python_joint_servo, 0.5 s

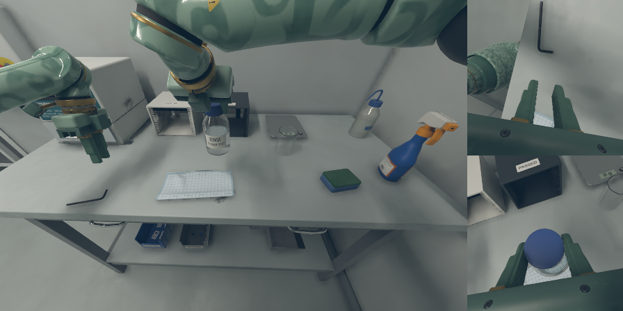R joints 139 -2 -103 84 -124 99 -118, 553 62 1146, 67 -9 -74, -12 -99 1, 46. L joints 116 55 -97 80 160 -141 -2, 504 382 1022, -25 -3 -97, 96 11 -26, 22. Torso joints 258. Camera 186 3 1302, 76 2 -64, 3 -100 0
right.servo_j([2.423, -0.043, -1.790, 1.473, -2.162, 1.723, -2.058])
right.gripper.move(0.046)
left.servo_j([2.026, 0.966, -1.688, 1.400, 2.799, -2.463, -0.035])
left.gripper.move(0.022)
torso.move(0.258)

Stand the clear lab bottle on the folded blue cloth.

right.servo_j([2.280, -0.179, -1.719, 1.490, -2.237, 1.531, -2.079])
right.gripper.move(0.037)
left.servo_j([2.025, 0.966, -1.687, 1.400, 2.798, -2.462, -0.035])
